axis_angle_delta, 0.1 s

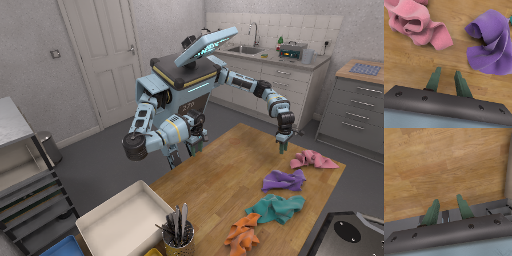R 315 -202 942, 0 0 -100, -1 -100 0, 42. L 608 225 852, 14 0 -99, -3 -100 0, 33. Base. Camera 931 -813 1651, -61 58 -54, 71 71 -4

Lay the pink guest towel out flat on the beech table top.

right position: 0.0 0.0 0.0
left position: 3.7 0.4 -2.2; rotation: -0.02 -0.97 -0.26 2.0; gripper: 3.2
base: 0.0 0.0 0.0
